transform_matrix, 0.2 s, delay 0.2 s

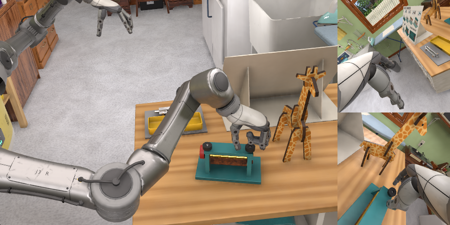R 817 -167 115, 0 3 -100, 96 -29 -1, 32, tips 13 17 134, 16 84 135, 6 47 80, -11 43 71. L 490 464 266, 0 0 -100, -100 0 0, 104, tips 9 10 133, 25 -112 135, 6 -113 135, -11 -113 131. Camera 510 -903 758, 10 83 -55, 98 -17 -8
right matrix: 0.287 0.958 -0.002 0.817 0.957 -0.287 0.028 -0.167 0.026 -0.010 -1.000 0.115; gripper: 0.032; thumb: 0.013 0.017 0.134; index: 0.016 0.084 0.135; middle: 0.006 0.047 0.080; ring: -0.011 0.043 0.071
left matrix: 0.000 -1.000 -0.002 0.490 -1.000 0.000 -0.002 0.464 0.002 0.002 -1.000 0.266; gripper: 0.104; thumb: 0.009 0.010 0.133; index: 0.025 -0.112 0.135; middle: 0.006 -0.113 0.135; ring: -0.011 -0.113 0.131

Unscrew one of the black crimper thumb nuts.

right matrix: 0.232 0.973 -0.006 0.817 0.972 -0.232 0.024 -0.167 0.022 -0.011 -1.000 0.115
left matrix: 0.000 -1.000 -0.003 0.490 -1.000 0.000 -0.003 0.464 0.003 0.003 -1.000 0.266
